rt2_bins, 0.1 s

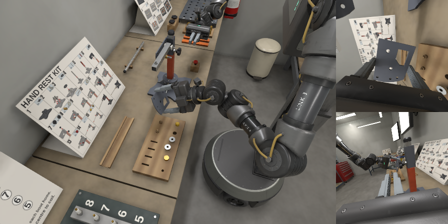R 469 -9 226, 1 100 0, 100 -1 1, 10. L 497 322 157, 90 10 -43, -44 26 -86, 85. Base. Camera 295 856 771, 20 -61 -77, -95 -33 1

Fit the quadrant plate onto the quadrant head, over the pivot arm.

0 128 128 128 128 128 128 232 123 114 131 125 119 124 77 128 128 128
